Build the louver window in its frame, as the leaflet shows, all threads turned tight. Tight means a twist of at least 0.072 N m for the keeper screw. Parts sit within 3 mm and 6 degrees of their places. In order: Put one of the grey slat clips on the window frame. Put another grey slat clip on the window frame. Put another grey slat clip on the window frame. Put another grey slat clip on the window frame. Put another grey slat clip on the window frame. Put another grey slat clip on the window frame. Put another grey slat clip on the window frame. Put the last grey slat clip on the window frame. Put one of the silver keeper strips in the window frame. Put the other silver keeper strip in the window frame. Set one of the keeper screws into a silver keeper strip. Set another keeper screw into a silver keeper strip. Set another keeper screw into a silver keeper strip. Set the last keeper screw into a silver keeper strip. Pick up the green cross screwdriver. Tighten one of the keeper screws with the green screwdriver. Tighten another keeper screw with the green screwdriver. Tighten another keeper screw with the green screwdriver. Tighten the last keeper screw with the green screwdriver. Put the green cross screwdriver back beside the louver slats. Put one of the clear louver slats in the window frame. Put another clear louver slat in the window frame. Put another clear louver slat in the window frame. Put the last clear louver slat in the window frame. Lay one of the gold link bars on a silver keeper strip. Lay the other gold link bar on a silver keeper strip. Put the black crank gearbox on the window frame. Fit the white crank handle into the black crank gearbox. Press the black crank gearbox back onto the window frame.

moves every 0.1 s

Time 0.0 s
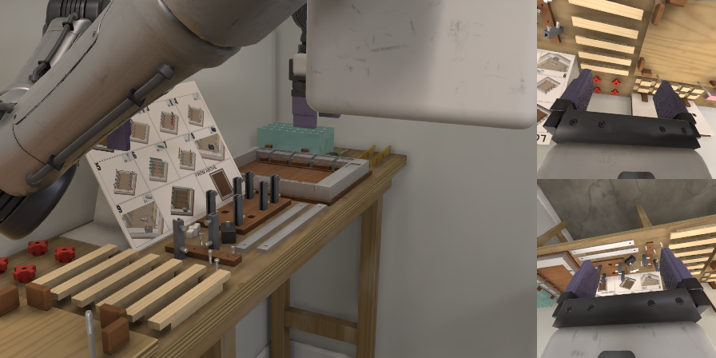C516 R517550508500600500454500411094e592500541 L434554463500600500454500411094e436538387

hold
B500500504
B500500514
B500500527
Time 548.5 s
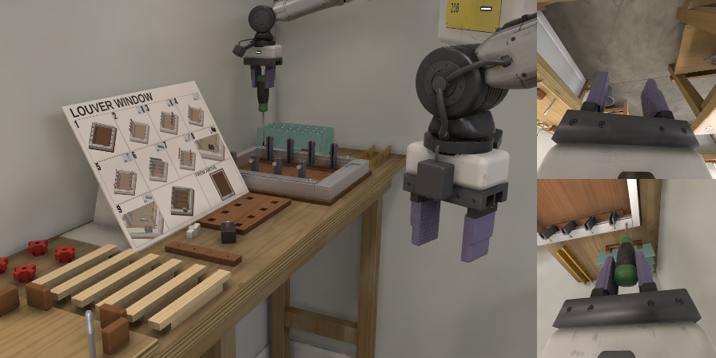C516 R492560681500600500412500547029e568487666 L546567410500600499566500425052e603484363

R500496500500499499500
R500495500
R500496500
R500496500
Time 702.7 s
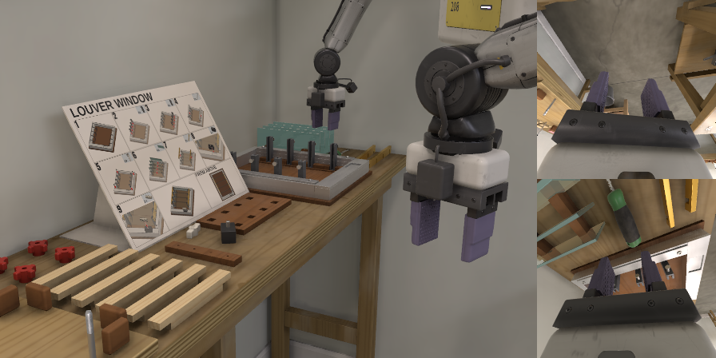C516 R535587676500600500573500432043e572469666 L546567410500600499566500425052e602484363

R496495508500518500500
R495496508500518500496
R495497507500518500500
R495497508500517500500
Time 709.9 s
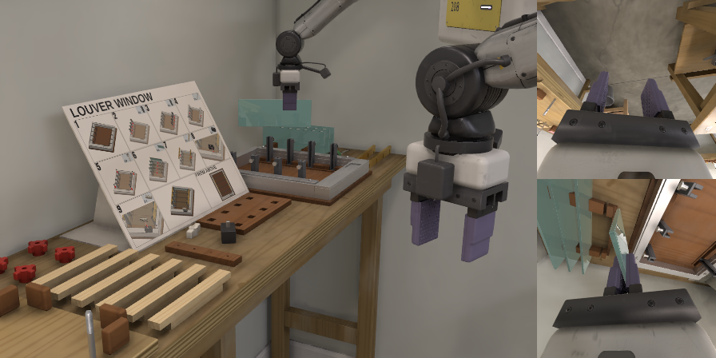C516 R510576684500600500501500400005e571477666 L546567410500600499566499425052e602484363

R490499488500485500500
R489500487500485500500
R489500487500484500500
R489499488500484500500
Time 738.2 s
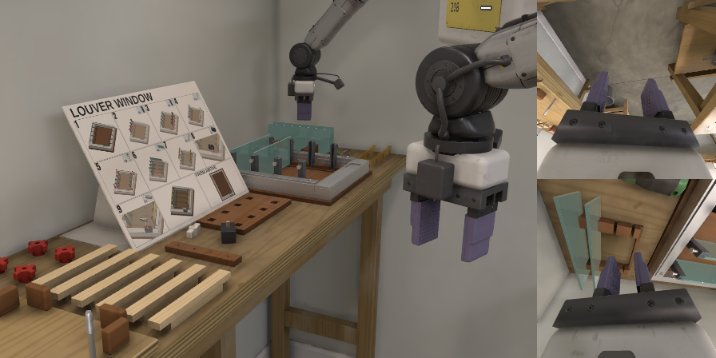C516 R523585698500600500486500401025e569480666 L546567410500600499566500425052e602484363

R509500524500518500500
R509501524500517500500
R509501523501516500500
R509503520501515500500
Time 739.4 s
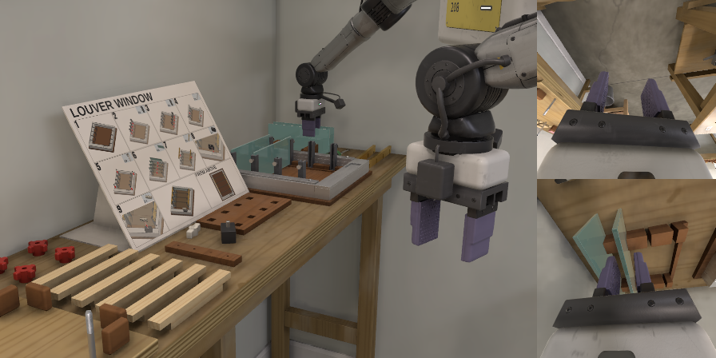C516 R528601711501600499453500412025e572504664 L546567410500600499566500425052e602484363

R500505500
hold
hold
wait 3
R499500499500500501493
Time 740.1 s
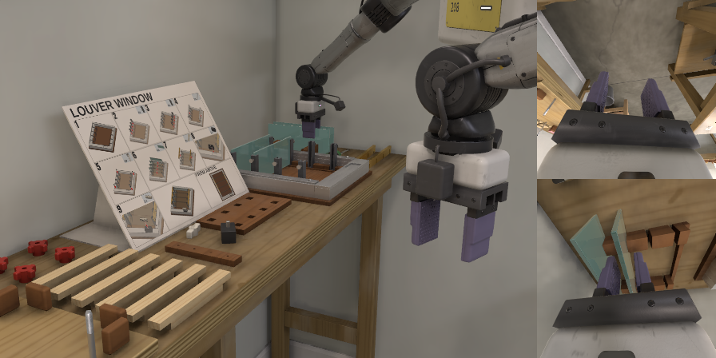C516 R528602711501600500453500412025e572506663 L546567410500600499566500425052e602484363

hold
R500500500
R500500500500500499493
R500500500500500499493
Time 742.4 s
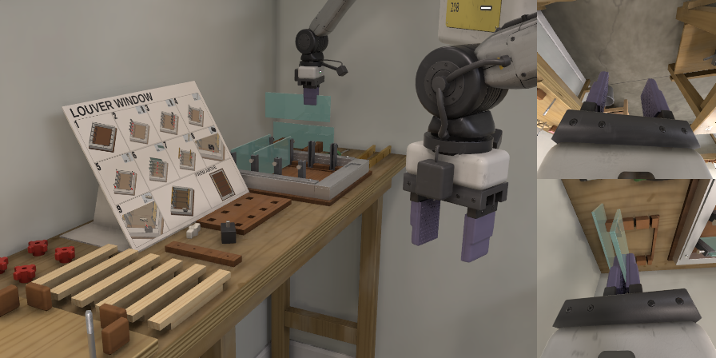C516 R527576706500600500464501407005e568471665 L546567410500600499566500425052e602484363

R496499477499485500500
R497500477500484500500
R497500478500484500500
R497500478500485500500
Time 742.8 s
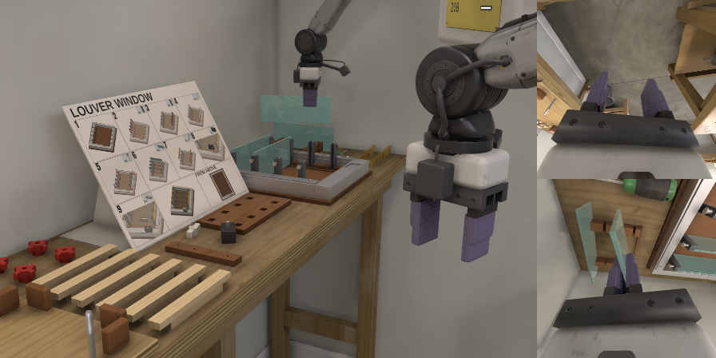C516 R526576696501600500487500401005e567466664 L546567410500600499566499425052e602484363

R497500478500485500500
R497500477500485500500
R496499477499485500500
R496499477499485500500
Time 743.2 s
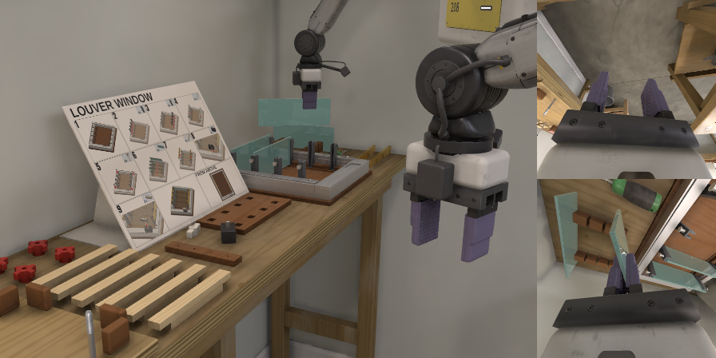C516 R525576686501600500509500400005e566462663 L546567410500600499566499425052e602484363

R495499477500484500500
R495499478500484500500e493493497
R496500478500485501500
R497500477500485501500
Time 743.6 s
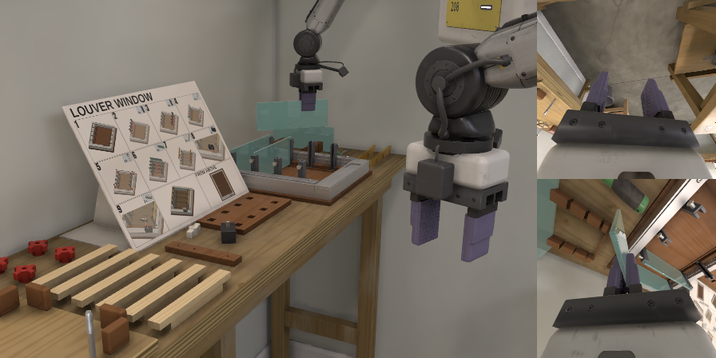C516 R523575678501600500530500404005e563460662 L546567410500600499566499425052e602484363

R497501477499485500500
R496500477499485500500
R496500477500485500500
R496500477500485500500e490495496
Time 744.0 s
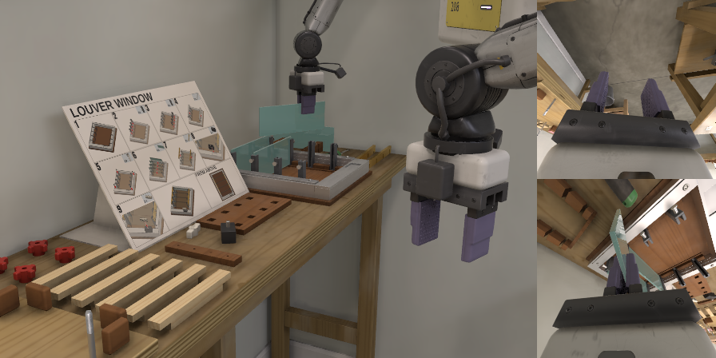C516 R522576666500600500553500415005e561458661 L546567410500600499566499425052e602484363

R496500477500485500500
R497500477500485500500
R497500478500485500500
R497500479499486500500
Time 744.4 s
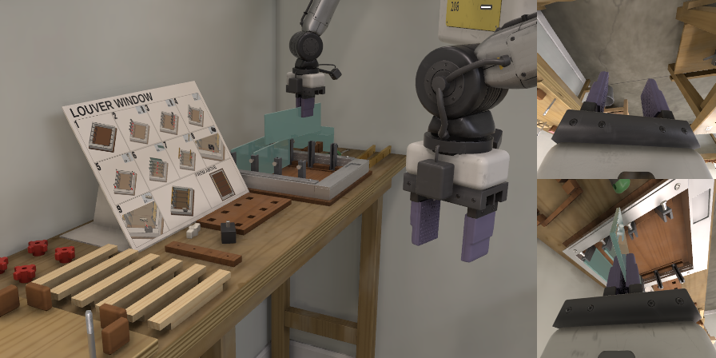C516 R520576657500600500570500429005e557457660 L546567410500600499566499425052e602484363

R497500481499487500500
R498500483500489500500
R498499485500490500500
R497499486500490501500
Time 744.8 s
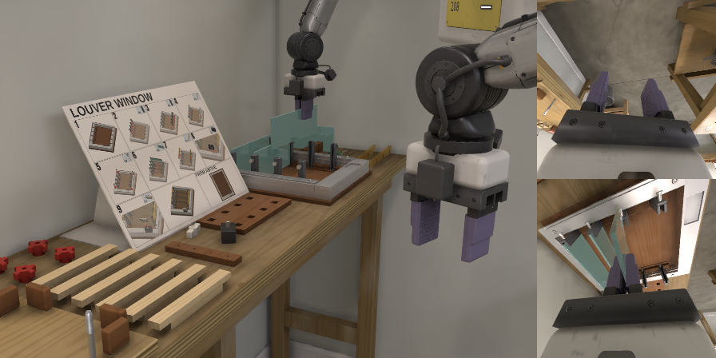C516 R519576649500600500582500442005e556457659 L546567410500600499566499425052e602484363

R498500488500491500500e494500498
R498501489500493500500
R498503492500495500500
R499505494499497500500
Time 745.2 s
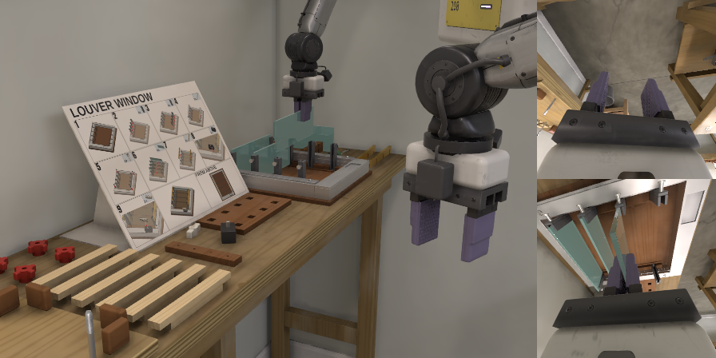C516 R518576645500600501588500452005e554458659 L546567410500600499566500425052e602484363

R500506497499498500500
R500506499
hold
hold
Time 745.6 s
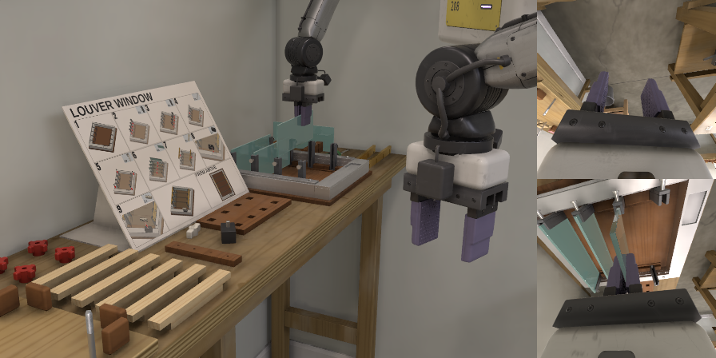C516 R518579644500600500588500453005e554461660 L546567410500600499566500425052e602484363

hold
R500501500499500501500
R499502500
R499501501499500501500
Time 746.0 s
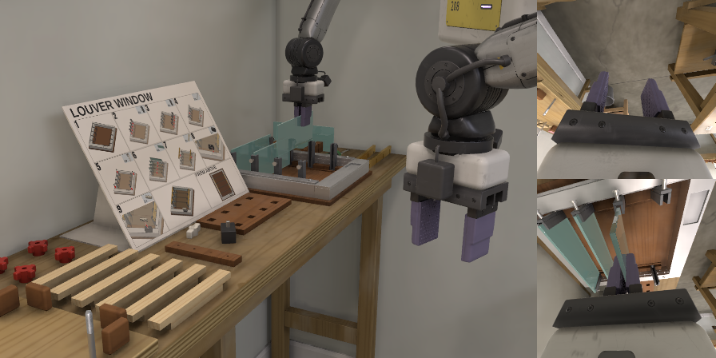C516 R518579644499600499588500453005e555461660 L546567410500600499566500425052e602484363

hold
hold
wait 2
R501500499
R501501499
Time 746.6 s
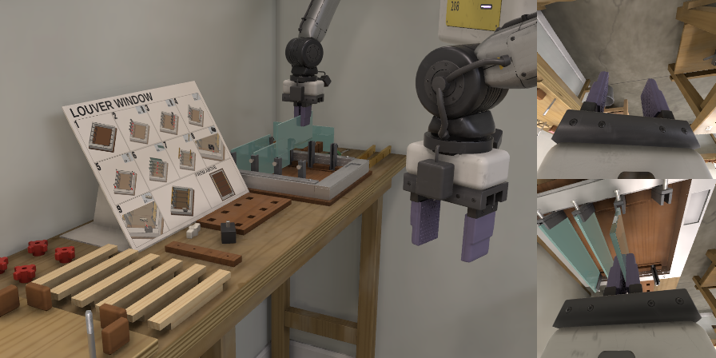C516 R518579644499600499588500453005e555461660 L546567410500600499566500425052e602484363

R501502500
R500503500
R500503500
R500503500
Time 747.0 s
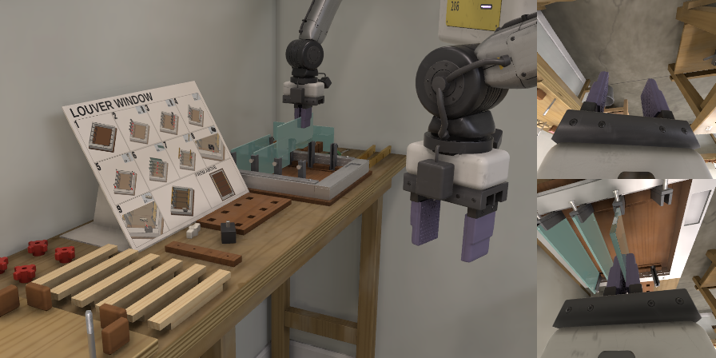C516 R518580644499600499588500453005e555463661 L546567410500600499566500425052e602484363

R500503500
R500503500
R500503500
R500503500
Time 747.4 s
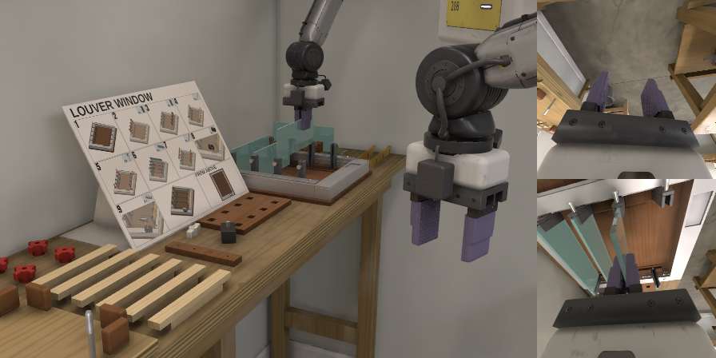C516 R518582644499600499588500453005e556465661 L546567410500600499566500425052e602484363

R500503500
R500502500
hold
hold
hold
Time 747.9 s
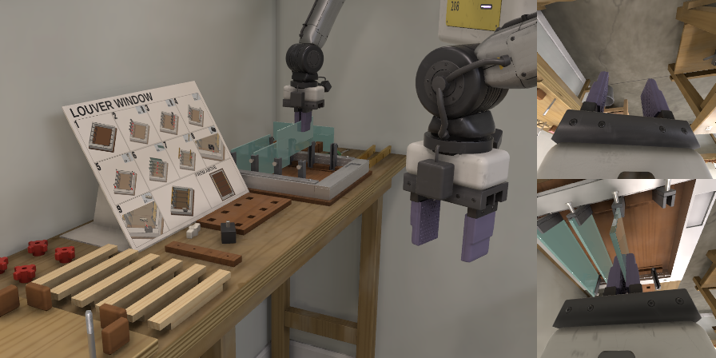C516 R518583644499600499588500453005e556466662 L546567410500600499566500425052e602484363

Re504502501
Re509506504
Re512508505
Re512508505
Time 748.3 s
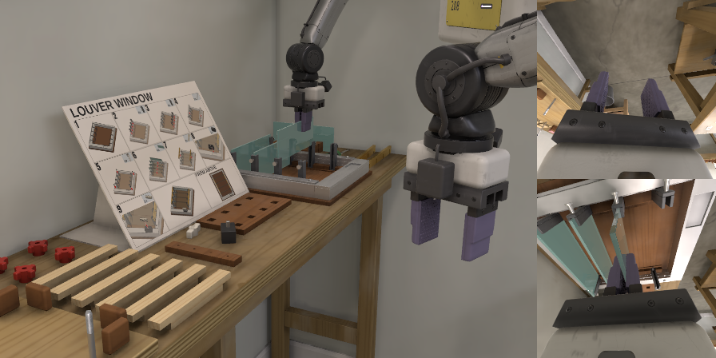C516 R518582644499600499588500453005e559468663 L546567410500600499566500425052e602484363

hold
hold
R499502500
R499504500
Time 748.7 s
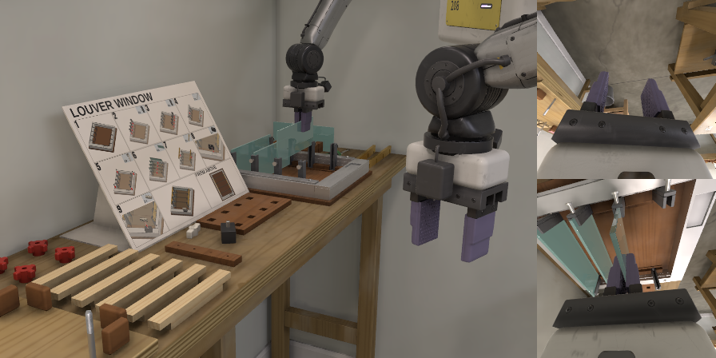C516 R518583644499600499588500453005e561470664 L546567410500600499566500425052e602484363

R500506500
R500506500
R500505500
R500505500
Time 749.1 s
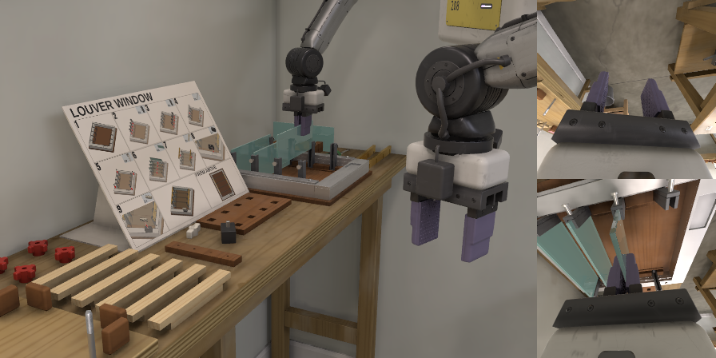C516 R518585644499600499588500453005e563473665 L546567410500600499566500425052e602484363

R500506500
R500506500
R500506500
R499505500
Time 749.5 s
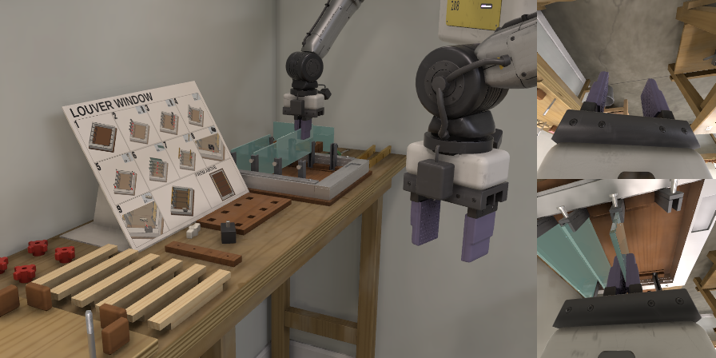C516 R518588644499600499588500453005e565478665 L546567410500600499566500425052e602484363

R500505500
R500505500
R500506500
R500506500
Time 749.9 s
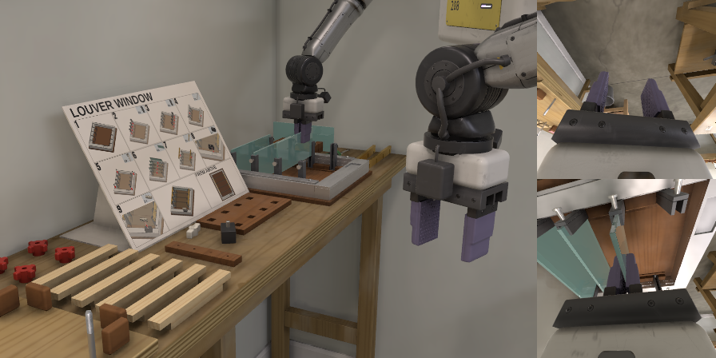C516 R518590644499600499588500453005e568483666 L546567410500600499566500425052e602484363

R500505500
R500505500
R500505500
R500506500
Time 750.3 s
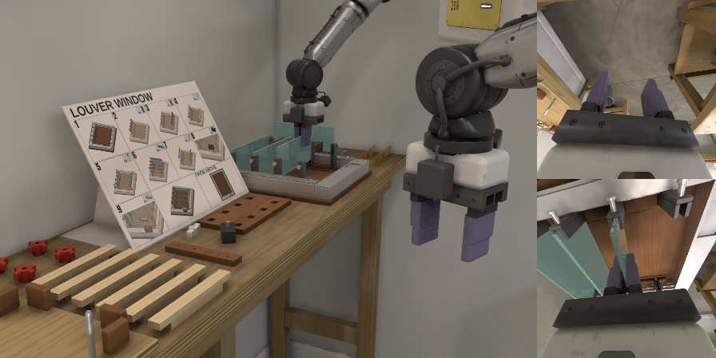C516 R518593644499600499588500453005e571488666 L546567410500600499566500425052e602484363

R500505500
R499505499
R499505500
R500506500
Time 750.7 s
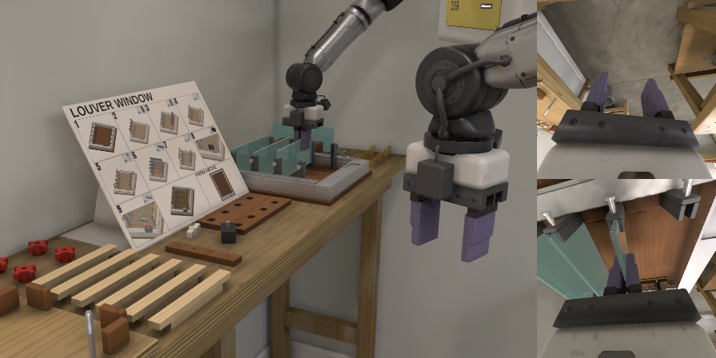C516 R518595644499600499588500453005e574493666 L546567410500600499566500425052e602484363

R500506501
R500505500
R500505500
R500505500
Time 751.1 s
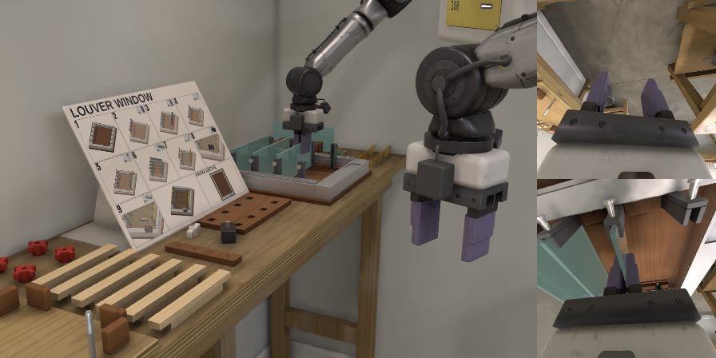C516 R518598644499600499588500453005e576497666 L546567410500600499566500425052e602484363

R500505500
R500500500500500500500
hold
hold
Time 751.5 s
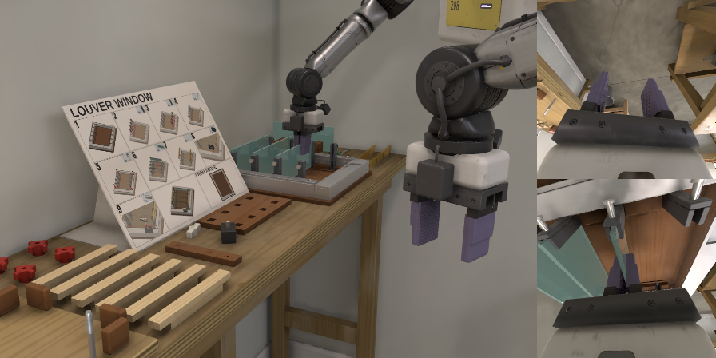C516 R518598644499600498589500453005e576497666 L546567410500600499566500425052e602484363

hold
hold
hold
R500500500500500500519
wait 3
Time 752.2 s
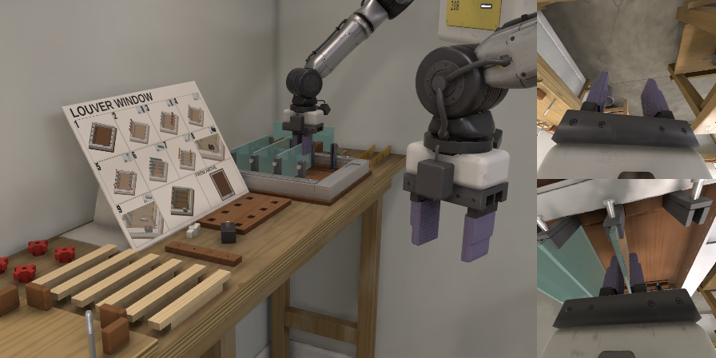C516 R518598644499600498589500453017e576498666 L546567410500600499566500425052e602484363

hold
hold
hold
hold
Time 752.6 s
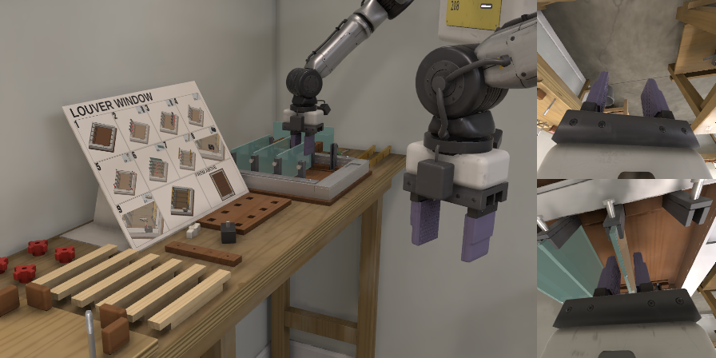C516 R518598644499600498589500453024e576498666 L546567410500600499566500425052e602484363

R501495501
R501488501
R500480501
R499475501
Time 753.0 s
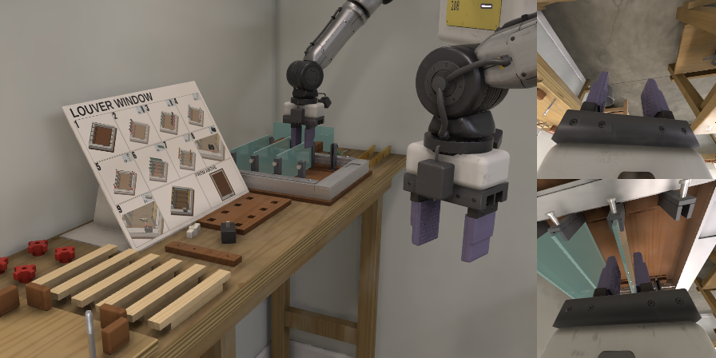C516 R518592644499600498589500453024e571488666 L546567410500600499566500425052e602484363

R501473505500504499500
R503475513500508499500
R505484522500513499500
R506495529500517500500
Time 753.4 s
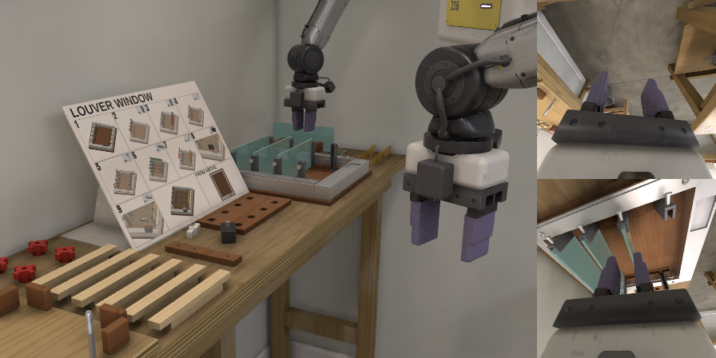C516 R519584649499600498583500444024e560467663 L546567410500600499566500425052e602484363

R506501531500518500500
R506502530500518499500
R506501529500518499500
R505501529501518500500
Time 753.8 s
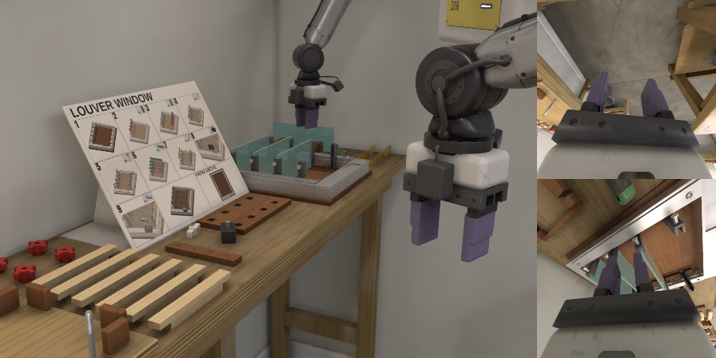C516 R522584664499600498562499422024e562466663 L546567410500600499566500425052e602484363

R505501530501518500500
R505501530500518500500
R505501530500518500500
R506500530500518499500
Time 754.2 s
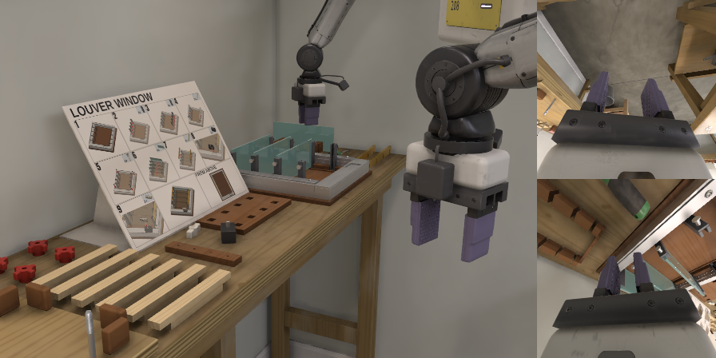C516 R524584677499600499539499408024e565468664 L546567410500600499566500425052e602484363

R506500530500518499500
R506501530501518500500
R506501530501518500500
R506500530500518500500
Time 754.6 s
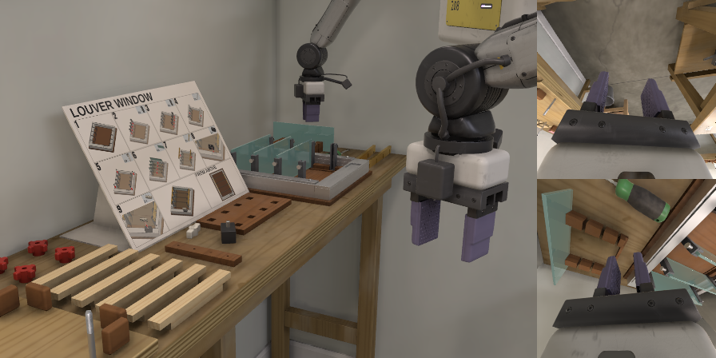C516 R526585688499600499516500401024e567471665 L546567410500600499566500425052e602484363

R506501530500518500500
R506501530500518500500
R506501530500518499500
R506501531501518499500
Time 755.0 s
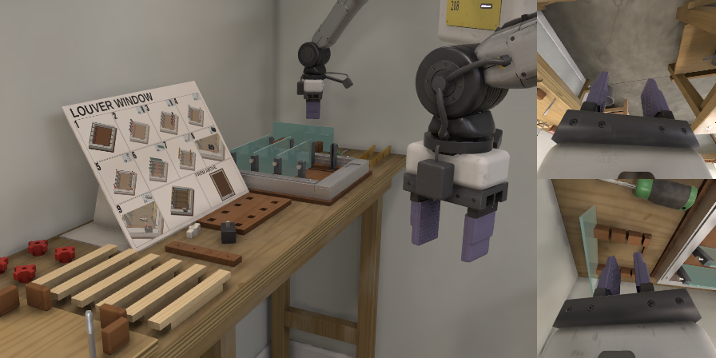C516 R529585701500600499489499401024e569477666 L546567410500600499566500425052e602484363

R506501530501518500500
R506501528500517500500
R506501527500516500500
R505504525501515500500
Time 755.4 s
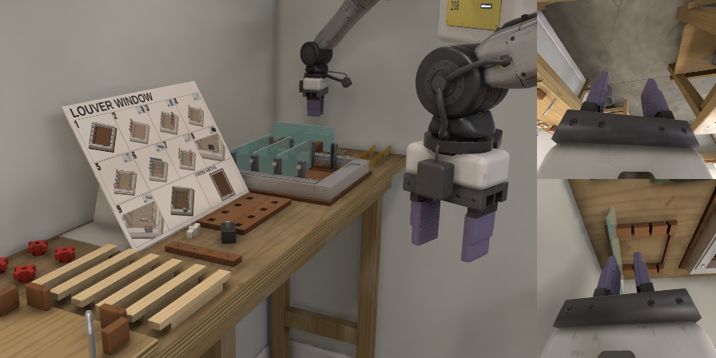C516 R532585715500600499462499408024e571486666 L546567410500600499566500425052e602484363

R503513519501511500500
R502523512500507500500
R501527504
R499525500501501500500
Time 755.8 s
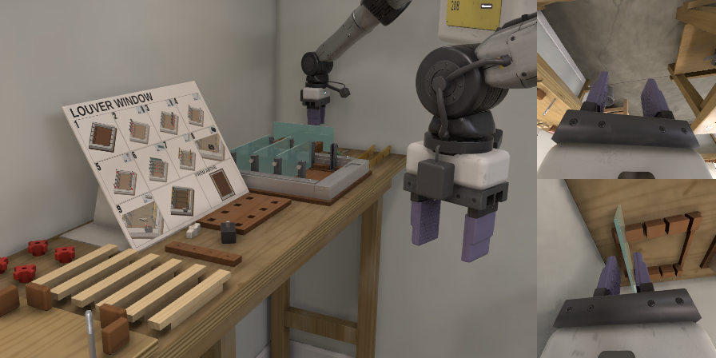C516 R532595719500600499453499412024e572501664 L546567410500600499566499425052e602484363

R499520499
R499517500
R500512501
R500509500
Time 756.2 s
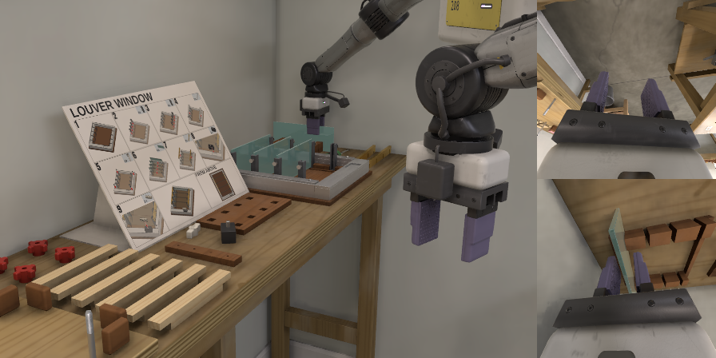C516 R532601719500600500453500412024e570510662 L546567410500600499566499425052e602484363

hold
R500502500
hold
hold
R500500501
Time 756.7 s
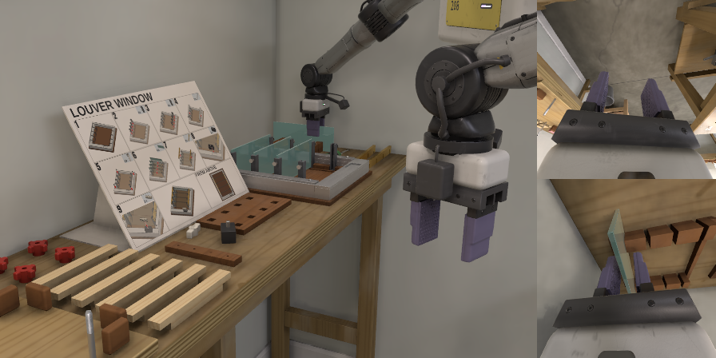C516 R532602719500600500453500412024e570511661 L546567410500600499566500425052e602484363

R500500501500500500477
R500500501
hold
hold
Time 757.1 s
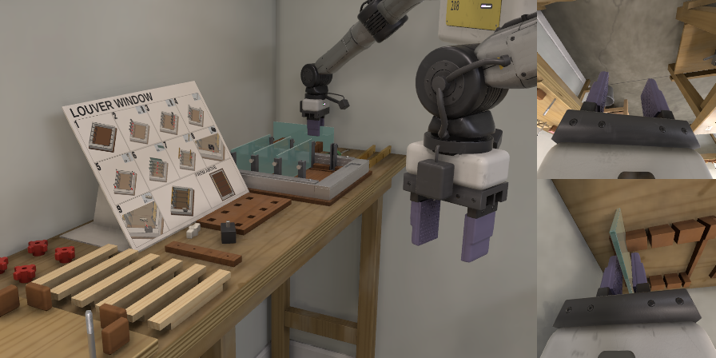C516 R532602719500600500453500412013e570512661 L546567410500600499566500425052e602484363

hold
hold
hold
hold
R500495500
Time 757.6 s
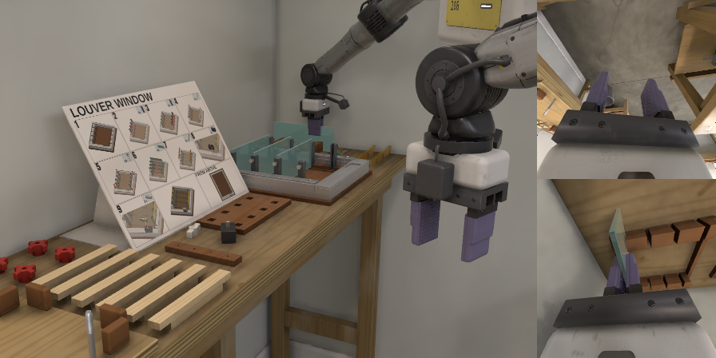C516 R532602719500600500453500412005e570512661 L546567410500600499566500425052e602484363

R501490500
R501485501
R500481500
R500475500
